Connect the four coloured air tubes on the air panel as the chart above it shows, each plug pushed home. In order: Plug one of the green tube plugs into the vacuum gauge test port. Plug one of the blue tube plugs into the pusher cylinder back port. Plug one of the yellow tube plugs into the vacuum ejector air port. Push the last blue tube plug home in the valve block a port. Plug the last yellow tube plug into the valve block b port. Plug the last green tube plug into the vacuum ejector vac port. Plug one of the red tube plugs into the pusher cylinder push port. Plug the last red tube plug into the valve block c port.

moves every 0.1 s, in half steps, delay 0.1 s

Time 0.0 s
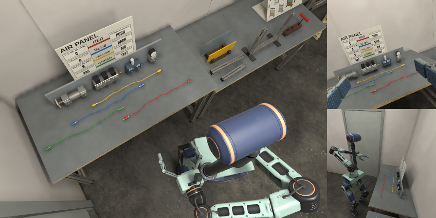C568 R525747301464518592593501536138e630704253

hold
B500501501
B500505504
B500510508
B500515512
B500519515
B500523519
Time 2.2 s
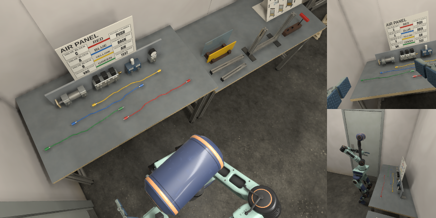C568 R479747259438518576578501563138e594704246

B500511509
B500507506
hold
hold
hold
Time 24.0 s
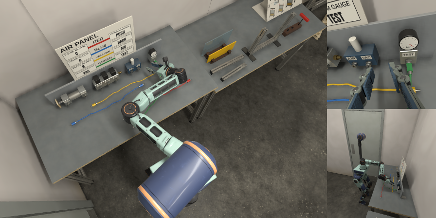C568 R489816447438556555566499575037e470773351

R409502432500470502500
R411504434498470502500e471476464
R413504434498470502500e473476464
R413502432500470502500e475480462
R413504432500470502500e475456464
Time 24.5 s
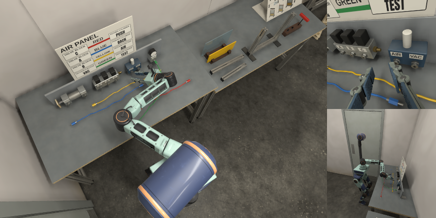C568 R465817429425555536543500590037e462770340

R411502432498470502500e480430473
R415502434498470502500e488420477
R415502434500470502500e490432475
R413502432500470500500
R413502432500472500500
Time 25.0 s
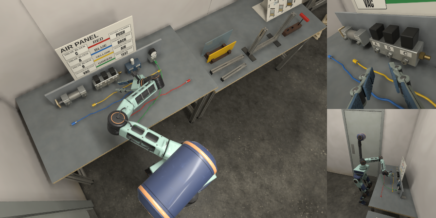C568 R441818410417553514517500599037e457754331

R417504434498472500500
R413502434498470502500
R415504434500472502500
R415504432500472502500e490506467
R417502434500472502500e490512467
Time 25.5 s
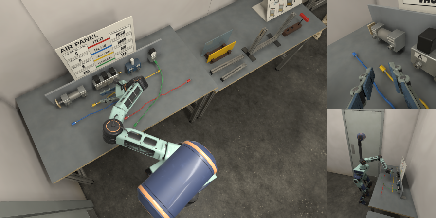C568 R418819391416553491490500599037e453753320

R417502434500472502500
R417504436500472502500
R415506434498472502500
R419510438498472502500
R426522441500470502500
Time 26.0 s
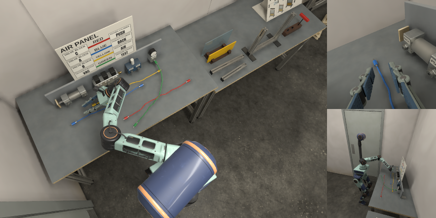C568 R394820373421552468463500593037e451755314

R438536452500472502500
R462544471500478502500
R481540483500484500500
R494522494500492500500
hold
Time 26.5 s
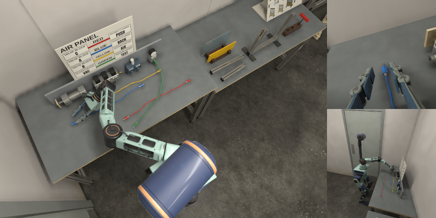C568 R382829363430552451443501582037e452763318

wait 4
R500500502
hold
R500500502
hold
hold
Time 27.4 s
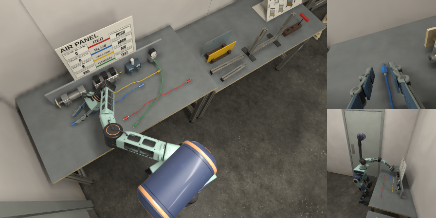C568 R382830363429552451443500582037e452764319

R488510495
R477522488500500500490e500518494
R473530484e499524492
R475530486
R481526489
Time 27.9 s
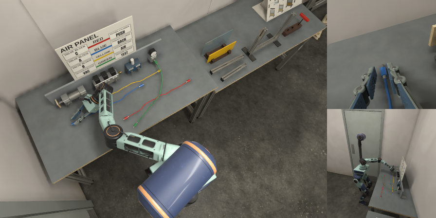C568 R377834361430552451443500582027e452767318

R489524493
R496518496
R500510500
hold
hold
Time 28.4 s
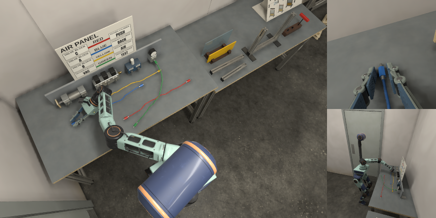C568 R375839359429551451443500582027e453770318

R500502500500502500473
hold
hold
hold
hold
hold
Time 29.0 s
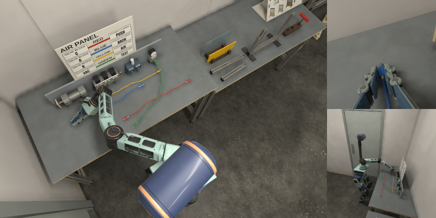C568 R375839359429551452444500583015e453770318

hold
hold
R496494498500506500500
R492488495500512500500
R487478491500520500500
R487474489502526498500
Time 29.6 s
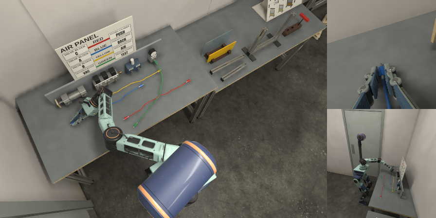C568 R374838359427551455448500585015e452768315

R485470487502530498500
R483468487500532500500
R483468487500534500500
R483468487502536498500
R485468487502536498500
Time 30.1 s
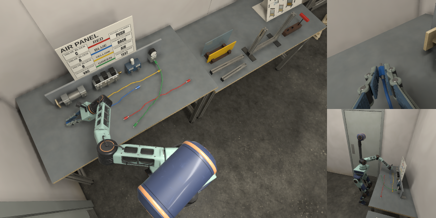C568 R370830356417551478475500597015e449757296

R487470491500536500500
R490474495500536500500e513472427
R492478499502536500500
R496482502502534500500
R500484506502536500500
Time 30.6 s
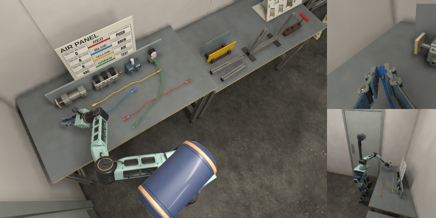C568 R367822354415552507508500600015e451748275

R505488508502536500500
R507490510502536500500
R509494515500536500500
R511498519500536500500
R516502521500536500500
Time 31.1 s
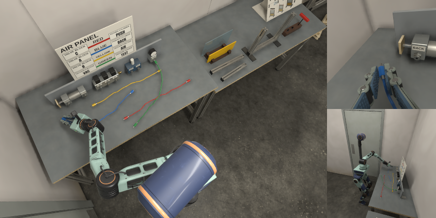C568 R369819356422551535541500591015e456743262

R516504521502536500500
R518504521502536498500
R516502521500536500500
R516502525500536500500
R514508527500534500500
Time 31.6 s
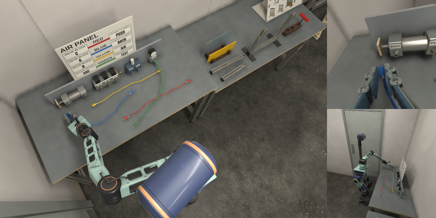C568 R374820362438551559569500572015e458742257

R506518534502528500500
R497528538502522500500
R490532535500514500500
R490526527
R493514515
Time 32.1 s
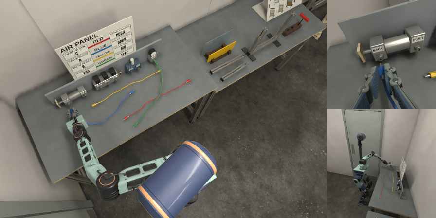C568 R374825371454551572584500554015e455747262

hold
hold
hold
hold
hold
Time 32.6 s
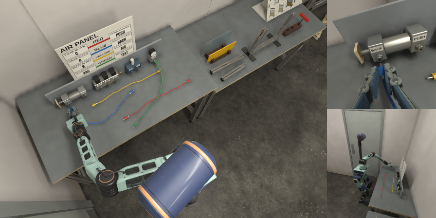C568 R373827373454551572584500554015e454749264

R498498502498502498500
R496496504
R494498506
R495500508
R493500511
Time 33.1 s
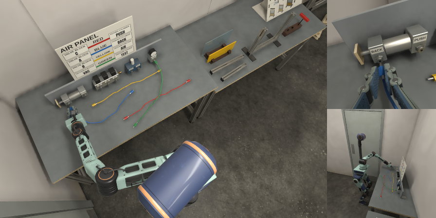C568 R373827374455552572585500553015e454747266

R493500511
R495500510
R495500508
hold
hold
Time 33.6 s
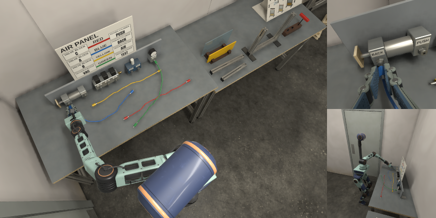C568 R371827376455552572585500553015e453747270

R498500504
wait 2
R495498510
R489498517
R487498521
R488498523
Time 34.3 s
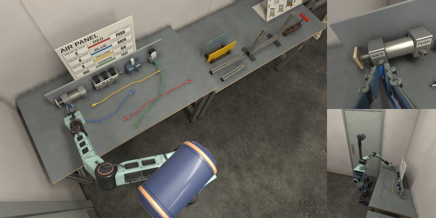C568 R370827377455553572585500553015e452747272

R486498523
R489498519
R489496519
R491496517
R495496510
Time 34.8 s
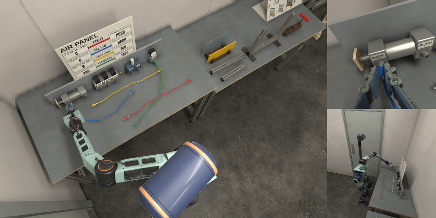C568 R370827378455554572585500553015e452746274

R498496502
R502496500
R504496498
hold
hold
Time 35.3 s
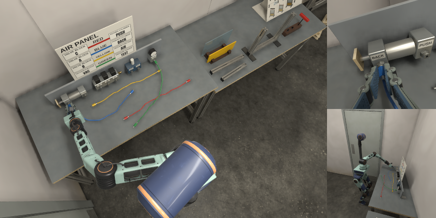C568 R370827378455553572585500553015e452747272

R504496498500500500519
hold
hold
hold
hold
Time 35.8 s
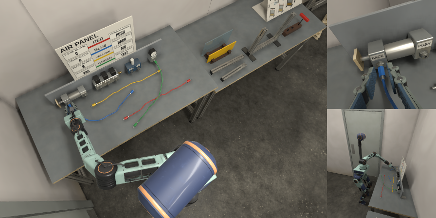C568 R370826378454553572584500554033e452746272

hold
R506488494500504500500
R515468485500510500500
R535454487500518500500
R562452502500526500500
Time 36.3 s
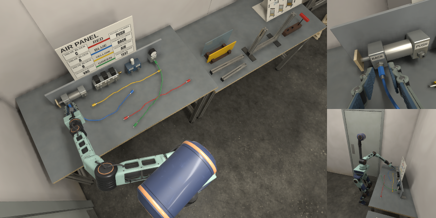C568 R372823376457553573586500551034e453744270

R582466524500532500503
R589486544500530500500
R592500556500528498500
R592502558502528498500
R592502558500528500500
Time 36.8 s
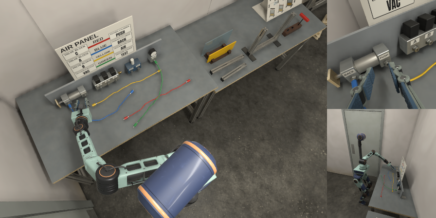C568 R393817384477553582596500527037e456736268

R590502556500528500500e493502521
R590502556500528498500e494502523
R590504554500528498500
R590502556500528500500
R592502556500528500500
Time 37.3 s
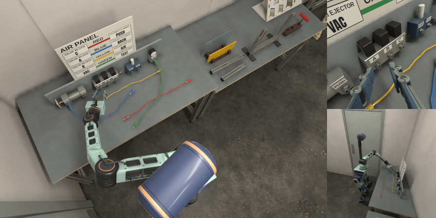C568 R418817399499553585600500501037e454736274

R594502556500528500500
R592504556500528500500
R592502556500528500500
R590502554500526498500e494508553
R592502554500526498500e496508552
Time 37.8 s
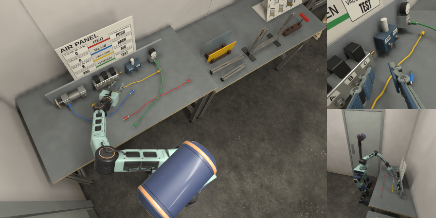C568 R444818414521553582597500475037e452736287

R588504554500526500500e498506558
R592502556500528500500e501506568
R590502556500528500500e503508570
R590504554500526500500
R592504554500526500500
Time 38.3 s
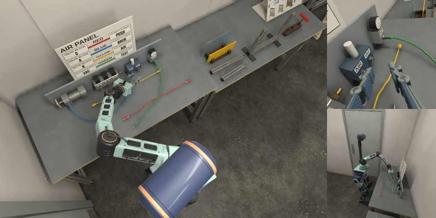C568 R469819430541554574587500451037e452738304

R588512552500528500500
R580526549500530500500
R565540540500528500500
R538546523500522500500
R519536511500514500500
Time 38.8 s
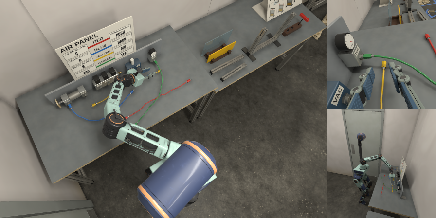C568 R491825443559554560571499430037e456745326

R506518504e501522510
hold
hold
hold
R507510512500502500492
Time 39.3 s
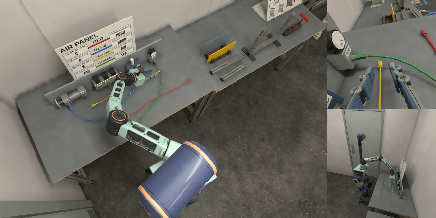C568 R493829444563554556566499425037e457750330

R516520523502504500500
R522528531500506500500
R524528530500506500500
R528524530
R526520526
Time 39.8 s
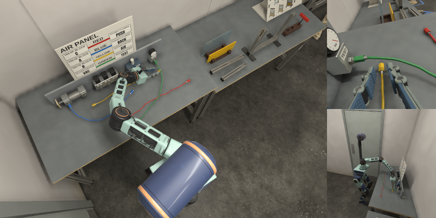C568 R498834450566554553563500422029e460756338

R519516517
R513516511500500502500
R506512506
R502508502
R500504500
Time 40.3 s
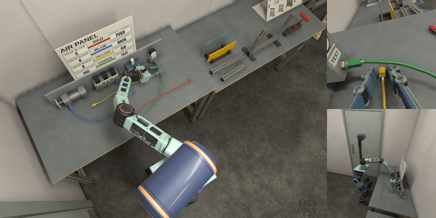C568 R502839455566554553563500422029e463759343

hold
hold
R500504500500500500471
hold
hold
hold
